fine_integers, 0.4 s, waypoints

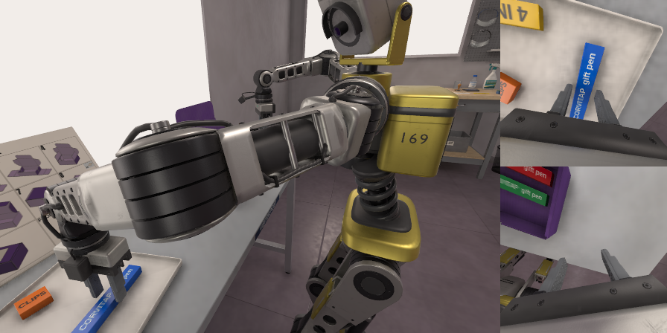R 407 -262 162, 0 0 -100, 59 -81 0, 64. L 420 465 34, -1 0 -100, -97 -25 1, 42. Base. Camera 10 643 438, 42 -82 -40, -90 -44 -3
40654,-26174,16153,-29885,-9662,-13,6415,41988,46536,3398,24826,-19157,-51,4216,0,0,0

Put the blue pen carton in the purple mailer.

40646,-26186,16162,-29884,-9661,-13,6415,42012,46520,2039,24842,-19167,-23,4216,2,1,0
